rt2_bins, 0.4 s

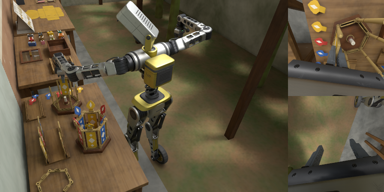R 282 -542 363, 0 0 -100, -23 97 0, 77. L 517 437 190, 0 0 -100, -90 44 0, 5. Base. Camera -952 873 1233, 59 -51 -63, -62 -78 5

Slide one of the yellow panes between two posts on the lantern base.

0 128 128 128 128 128 128 76 128 128 123 127 129 130 254 128 128 128
